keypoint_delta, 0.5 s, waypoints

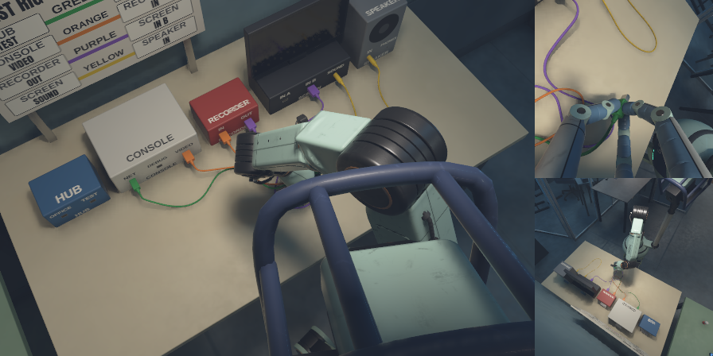R 88 1020 498, 52 81 27, 59 -11 -80, 7, tips 0 -14 147, 5 3 143, -12 7 146. Base. Camera 1113, -2 90 43, 100 2 0

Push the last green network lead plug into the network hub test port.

R425496432394502549394519569t500513494i496497498m512487491 B500500500
